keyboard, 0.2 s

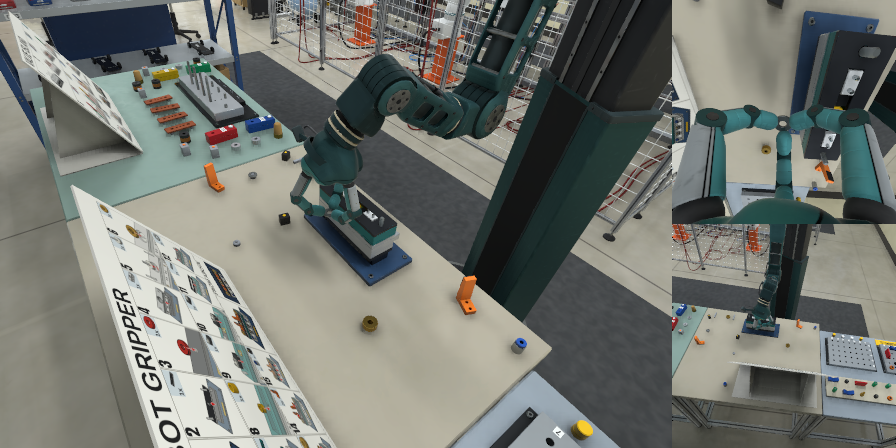R 5 440 499, -1 100 0, 98 1 18, 16, tips 0 -17 136, 14 8 136, -14 8 136. Base. Camera 551, 2 68 73, 100 -4 0

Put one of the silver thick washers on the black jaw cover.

> d44 r18 s6 q3 x15
